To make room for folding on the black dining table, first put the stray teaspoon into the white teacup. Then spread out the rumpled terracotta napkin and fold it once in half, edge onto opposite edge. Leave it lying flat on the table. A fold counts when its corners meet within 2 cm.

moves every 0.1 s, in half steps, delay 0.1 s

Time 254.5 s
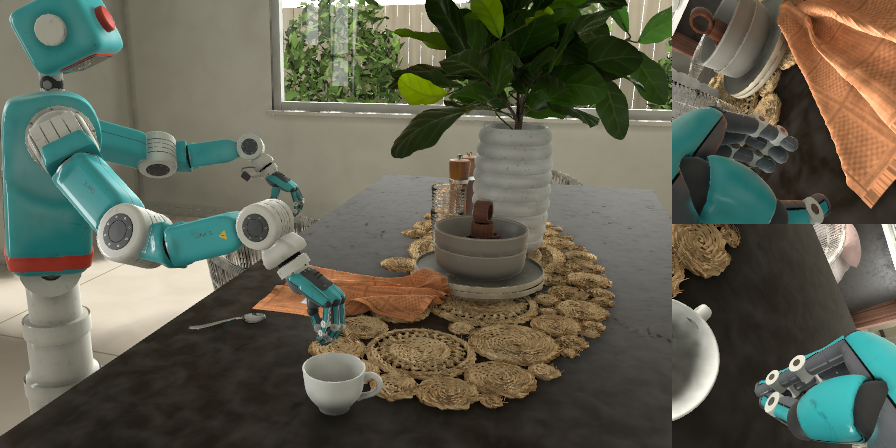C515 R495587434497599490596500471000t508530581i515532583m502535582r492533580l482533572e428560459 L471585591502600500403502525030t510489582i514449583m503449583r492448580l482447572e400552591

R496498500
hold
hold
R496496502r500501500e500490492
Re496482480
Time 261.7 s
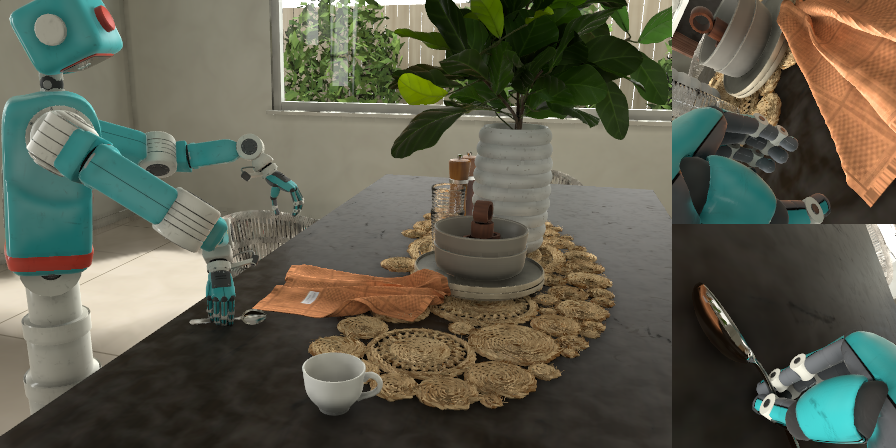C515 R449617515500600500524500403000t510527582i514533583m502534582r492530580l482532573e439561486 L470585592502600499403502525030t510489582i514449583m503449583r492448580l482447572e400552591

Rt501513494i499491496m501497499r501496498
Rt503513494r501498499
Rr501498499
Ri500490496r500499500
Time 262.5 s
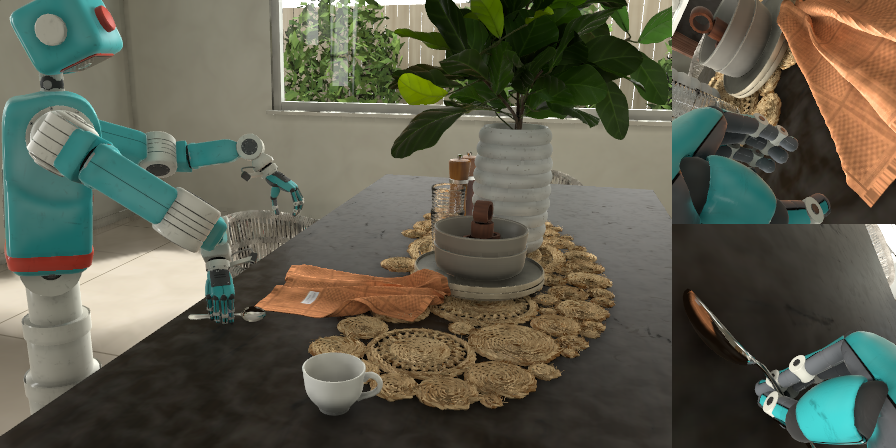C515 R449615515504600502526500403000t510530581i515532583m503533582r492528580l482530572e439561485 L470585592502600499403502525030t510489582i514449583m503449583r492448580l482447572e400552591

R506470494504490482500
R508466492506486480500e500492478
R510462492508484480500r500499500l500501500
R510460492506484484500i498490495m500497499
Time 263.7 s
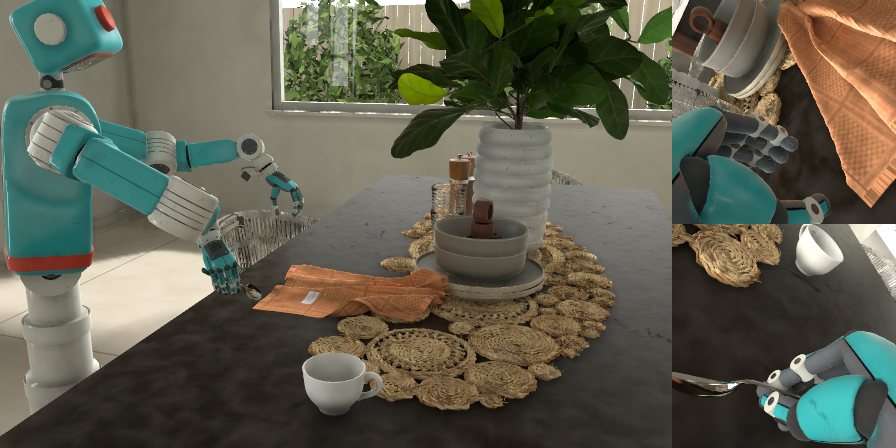C515 R453600512522597510543500410000t509530581i514533583m503533582r492527580l482531572e440555476 L470585591502600499403502525030t510489582i514449583m503449583r492448580l482447572e400552591

Rt502505498
R498498500
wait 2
R506490486500496500500
R514482468500490500500
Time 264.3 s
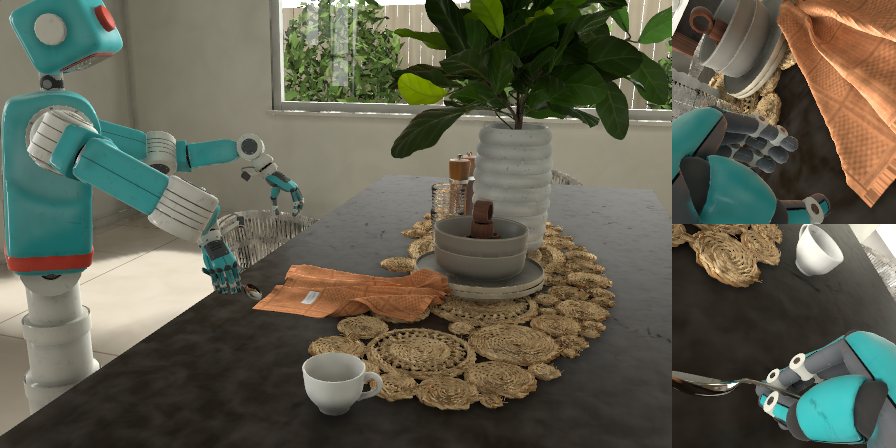C515 R453600512522597510544500410000t509530581i514533583m503533582r492528580l482531572e440555476 L470585591502600499403502525030t510489582i514449583m503449583r492448580l482447572e400552591

R526470446500484500500
R534464430498478502500
R539462422498476502500
R541464418498476502500
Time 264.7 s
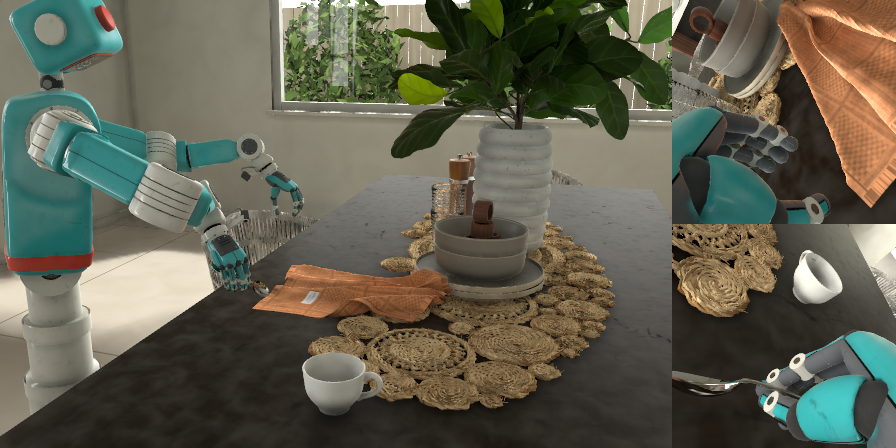C515 R461593498519597513557500418000t509530581i514533583m503533582r492528580l482531572e435545459 L470585591502600499403502525030t510489582i514449583m503449583r492448580l482447572e400552591

R541470418496476500500
R541478418496476500500
R541486416498476502500
R541492416498476502500
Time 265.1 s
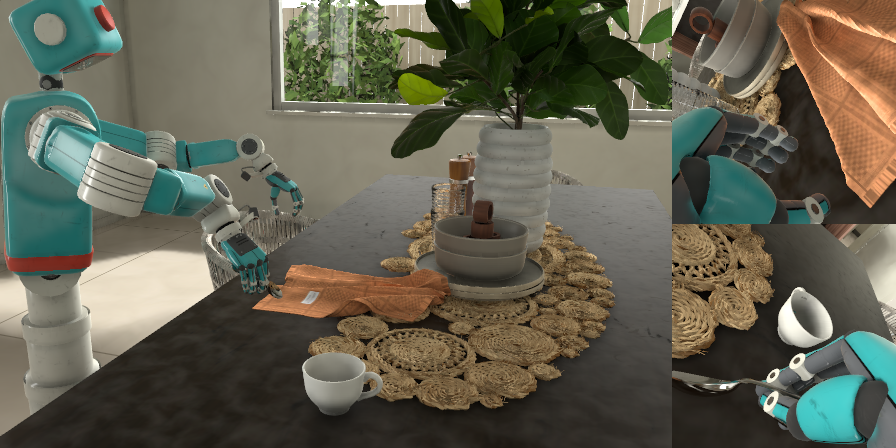C515 R470588480515598514571500429000t509530581i514533583m503533582r492528580l482531572e424536446 L470585591502600499403502525030t510489582i514449583m503449583r492448580l482447572e400552591

R543496416498476500500
R543498416498476500500t503506498
R543500416498476500500t503507497i499494497m500498499
R541500416498476502500t503509496i499493497
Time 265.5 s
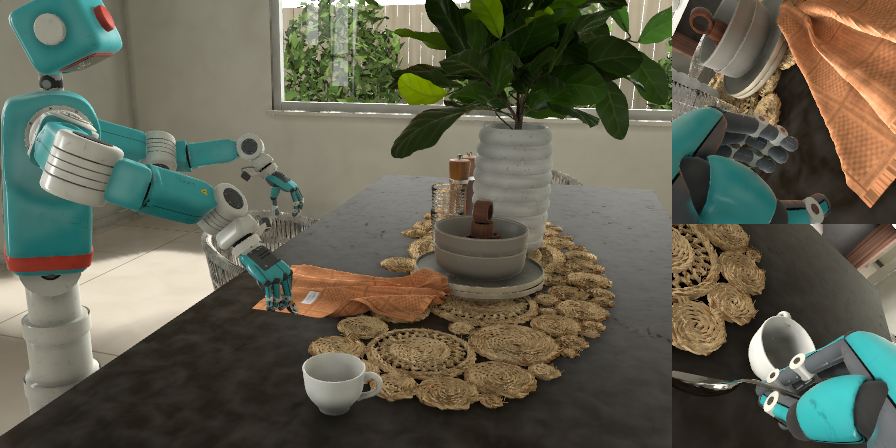C515 R479588463512598515581500441000t509530581i514533583m503533582r492528580l482531572e418533442 L470584591502600499403502525030t510489582i514449583m503449583r492448580l482447572e400552591

R541500416496476502500t503510496i499492497m500497499
R541500418496476500500t503511495i498491496r500499500
R541500420498476500500t503512495
R539498422498478502500m500496498
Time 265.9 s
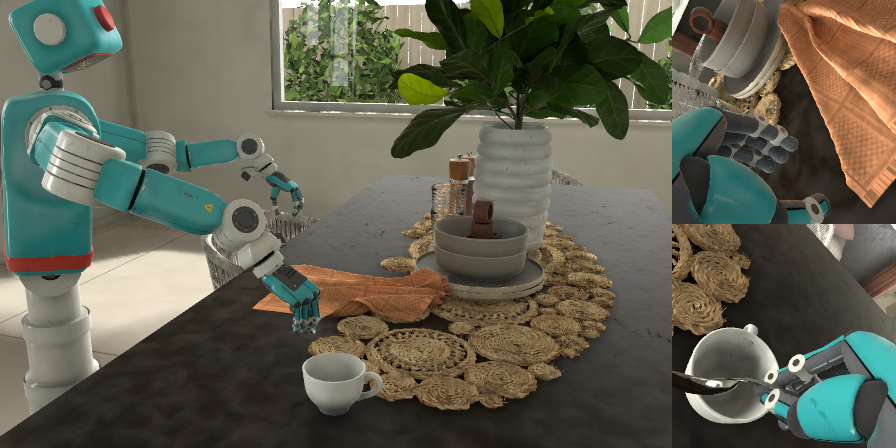C515 R489589445508598516590500456000t510532580i516531582m503533582r492527580l482531572e418533442 L470584591502600500403502525030t510489582i514449583m503449583r492448580l482447572e400552591

R532496436496482500500t503512494m500495498
R522496454496486498500i496492496
R510498474t503510495
Rt502505498i497495498m500498499
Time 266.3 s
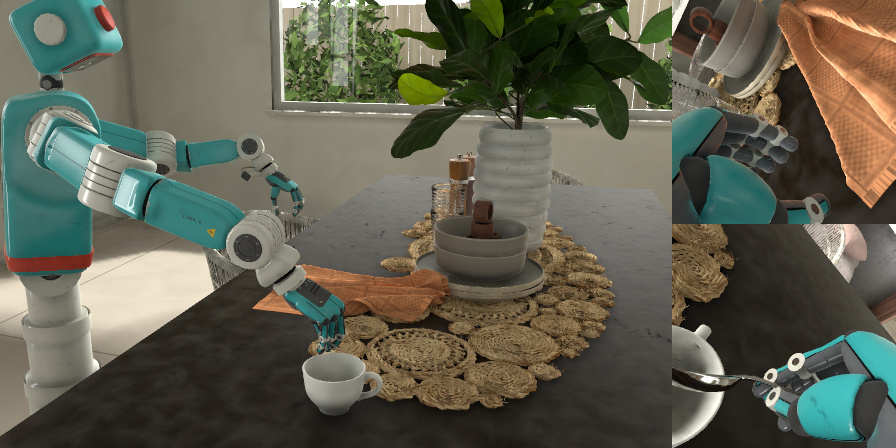C515 R496588433506599515594500467000t510533580i516531582m503532582r492527580l482531572e426538448 L471585591502600500403502525030t510489582i514449583m503449583r492448580l482447572e400552591

Rt502503499i498495498
hold
Rt503504499
hold
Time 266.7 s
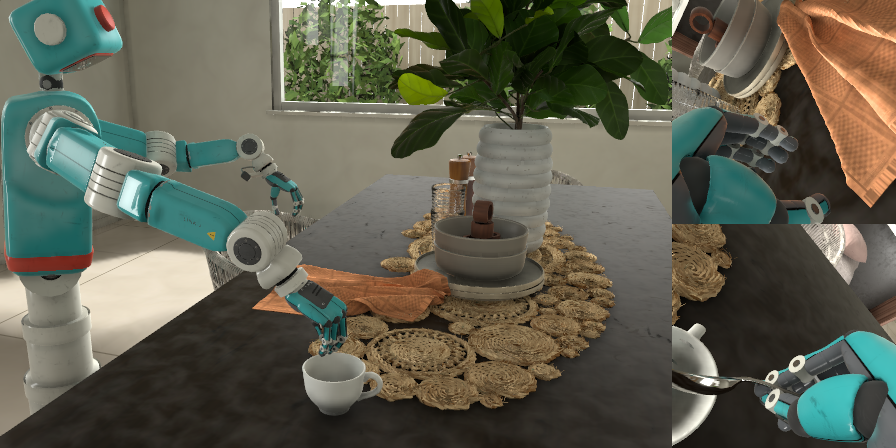C515 R496589432506599515595500467000t509532581i515532583m503532582r492527580l482531572e428539449 L470584591502600500403502525030t510489582i514449583m503449583r492448580l482447572e400552591

Rt503505498
R494496504500498500500t503506498
hold
R494496504
hold
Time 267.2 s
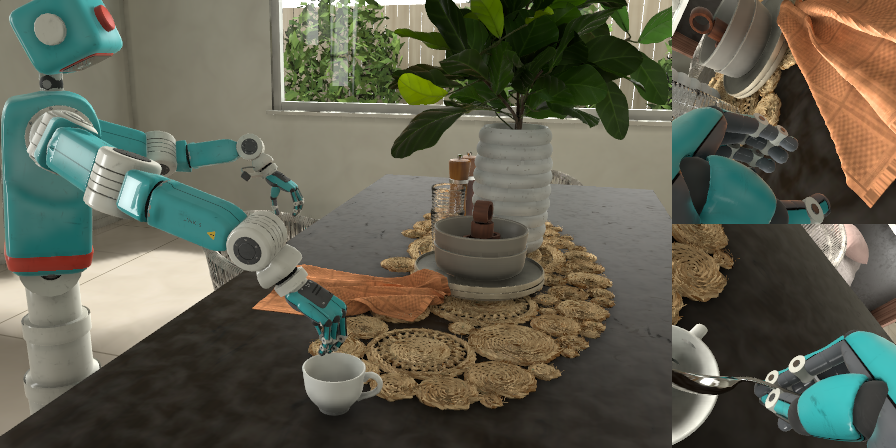C515 R496588432505599515595500468000t509532581i515532583m503532582r492527580l482531572e428539449 L470584591502600500403502525030t510489582i514449583m503449583r492448580l482447572e400552591

hold
R498502506492500504500
R500508512482500506500
R502512518474500508500
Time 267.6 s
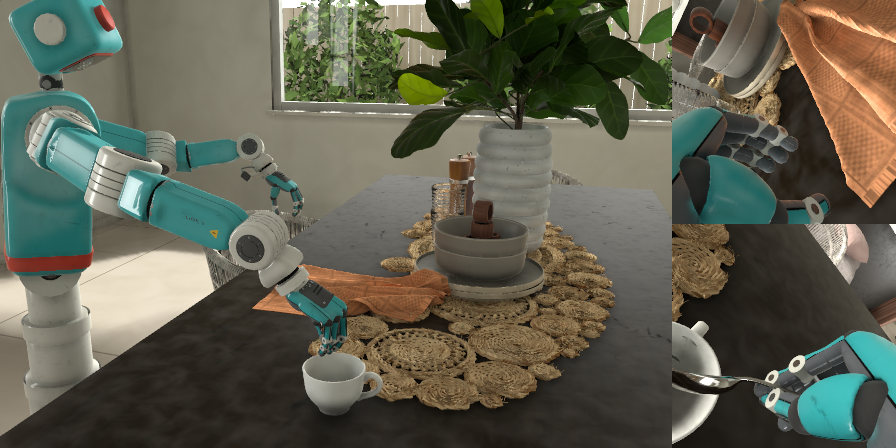C515 R496589433503599511595500468000t509532581i515532583m503532582r492527580l482531572e428539449 L470584591502600500403502525030t510489582i514449583m503449583r492448580l482447572e400552591

R504514520470500510500
R506516522468500510500
R506520520466502510500
R504528520468500510500
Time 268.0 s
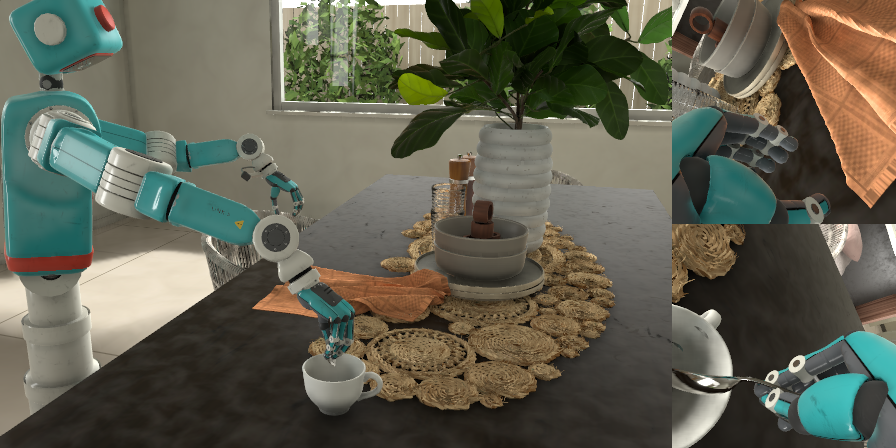C515 R498593436496599489595500468000t509532581i515532583m503532582r492527580l482531572e430540452 L470585591502600500403502525030t510489582i514449583m503449583r492448580l482447572e400552591

R504534520470500510500
R500530516478500506500
R498518512488500502500t503504498i499496498
R496508506t501501500i499499500m500499500
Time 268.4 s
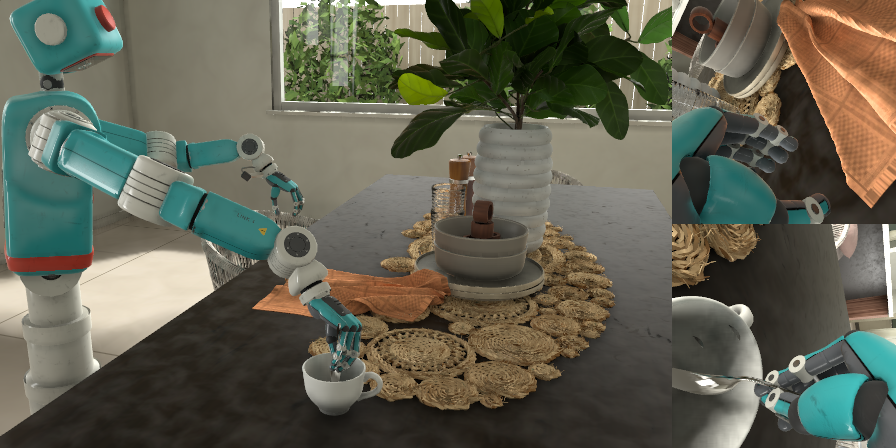C515 R499600439490595470595500468000t509532581i515532583m503532582r492527580l482531572e435544459 L471585591502600499403502525030t510489582i514449583m503449583r492448580l482447572e400552591

Rt500499500i500501500m500501500r500501500l500501500
Rt500496500i500503501m500503500r500504500l500503500
Rt500494500i500504501m500505500r499506501l500504500
Rt500485501i500514500m500512500r499515501l499513501
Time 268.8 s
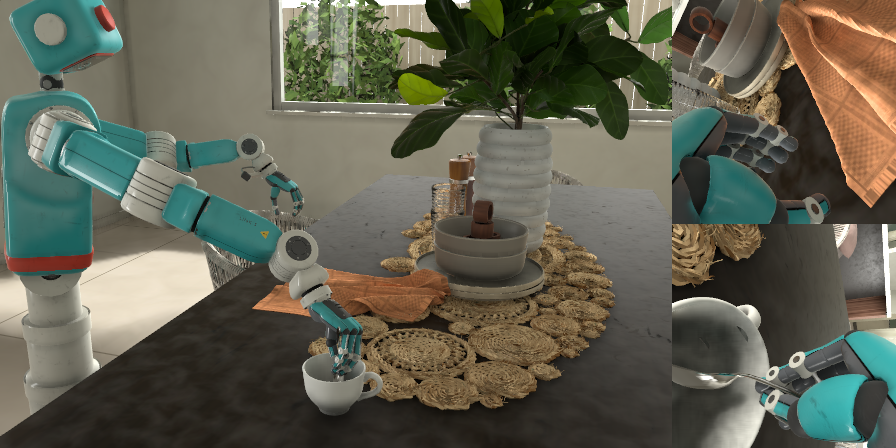C515 R499601439490595469595500468000t509530581i516535583m503534583r492529580l482533572e436545460 L470585591502600500403502525030t510489582i514449583m503449583r492448580l482447572e400552591

Rt500487501i499511499r500515501
Rr500512500l500509500
Ri499503499l501505499
Rl500503499
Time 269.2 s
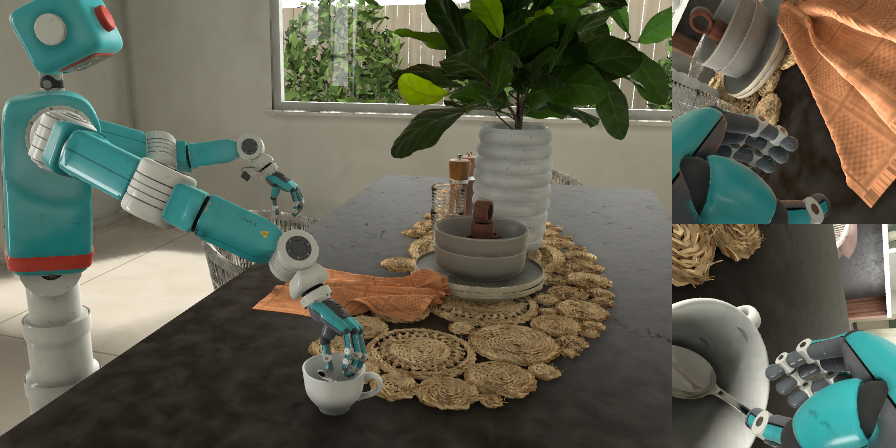C515 R499601439490595470595500468019t509517582i515546583m503545583r491545581l482545572e436545460 L471585591502600500403502525030t510489582i514449583m503449583r492448580l482447572e400552591

Ri499500500
hold
hold
R494480508 L496498500
R496460514
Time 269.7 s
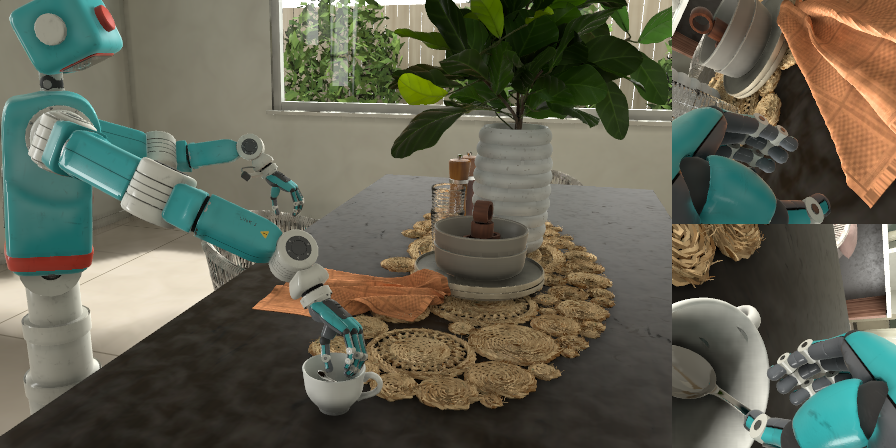C515 R499601439490595470595500468020t510516582i514546583m503546583r491546580l481547572e436545460 L471585591502600500403502525030t510489582i514449583m503449583r492448580l482447572e400552591

R498434526 L498496500
R496420540502500500500t500495500i500505500m500505500r501506500l501505500 L500496500
R482436564504500498500 L500496500500498500500
R467466584508500498500l500504500 L498496500
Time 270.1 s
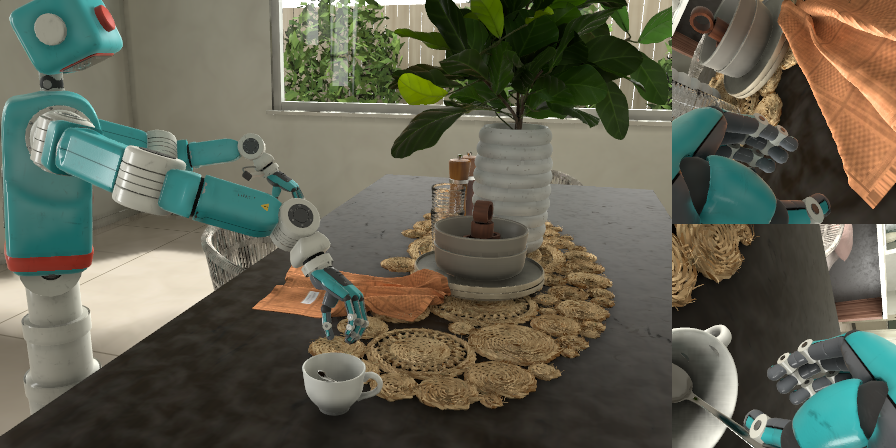C515 R500589445490595470595500468022t510515582i514547583m503547583r491547581l482548572e434539455 L471584592502600499403502525030t510489582i514449583m503449583r492448580l482447572e401551590

R459484594508500496500m500502500l500502500 L498498502
R457492598510500496500 L500498502
R455498600510500496500 L500496500
R455498598510502496500e516498516 L498496500
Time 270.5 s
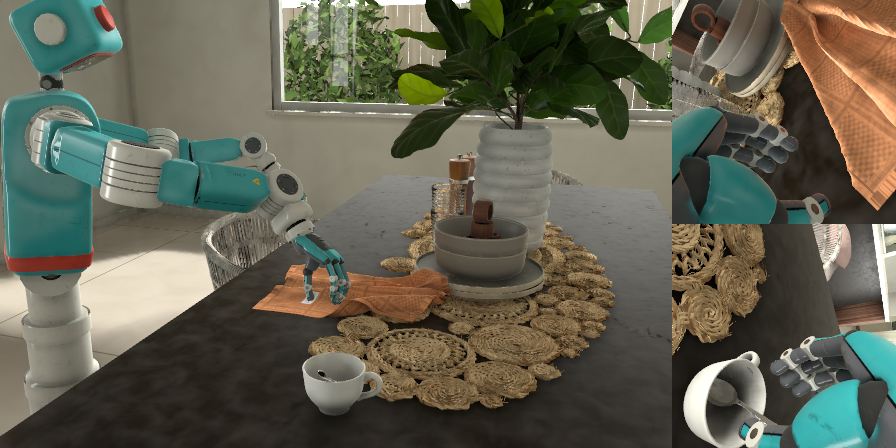C515 R491584466493597476595499468030t509511582i514551583m502551583r492552581l482553572e431537452 L472584592502600500403502524030t510489582i514449583m503449583r492448580l482447572e402550589

R457496598510502496500 L498496500500498498500
R457496598510500496500 L498496500
R457498598510500496500 L498496500
R457498596510500498500 L498498500
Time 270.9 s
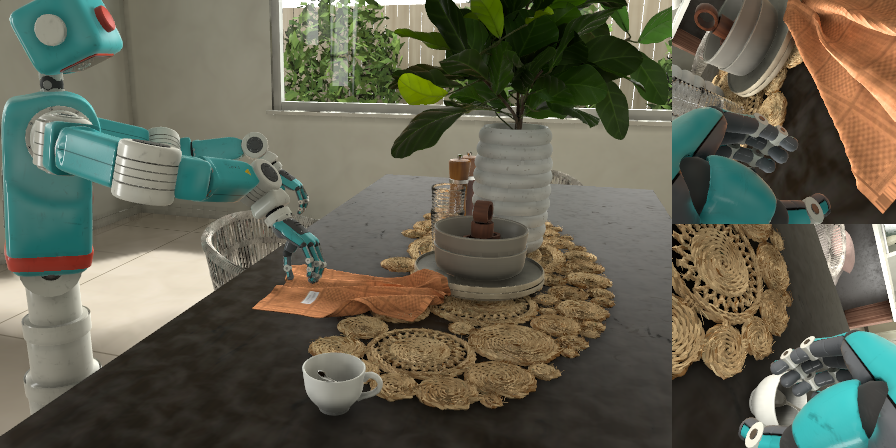C515 R484583485496598482594498467030t509511582i514551583m502551583r492552581l482553572e434537456 L473584592503600500403503523030t510489582i514449583m503449583r492448580l482447572e403549588

R457496596510500498500 L498498500500498500500
R457496598510500496500 L498496500
R457496598510500496500e530512564 L498496500
R457496598510500496500e528508574 L498496500
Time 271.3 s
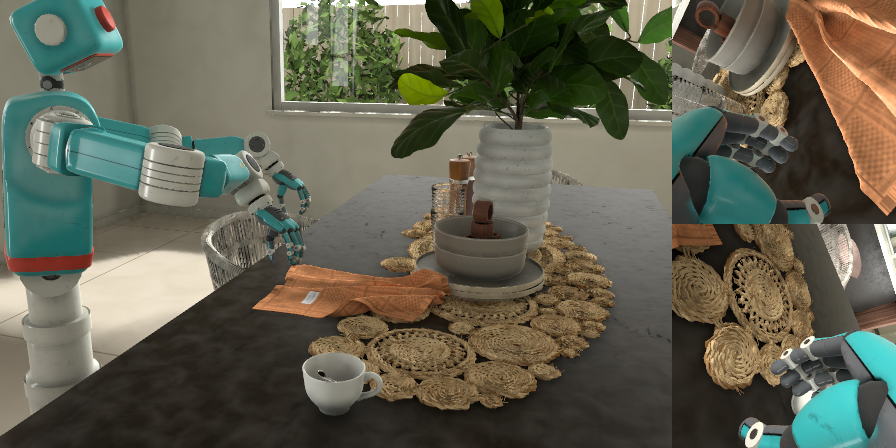C515 R475583506499599489594498467030t509511582i514551583m502551583r492552581l482553572e441539465 L474584592502600500403502522030t510489582i514449583m503449583r492448580l482447572e404548587

R457498596510500496500e525508582 L498496500
R457498592510500496500
R465496576508500496500 L496496498500498500500
R474496556506500498500
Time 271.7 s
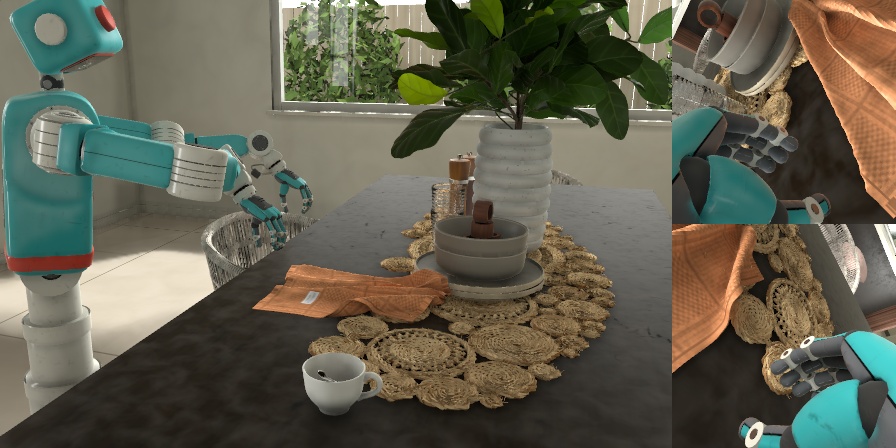C515 R466583527502600497594497467030t509511582i514551583m502551583r492552581l482553572e446541481 L476583593502600500403502522030t510489582i514449583m503449583r492448580l482447572e406546585

R484498528
hold
hold
hold
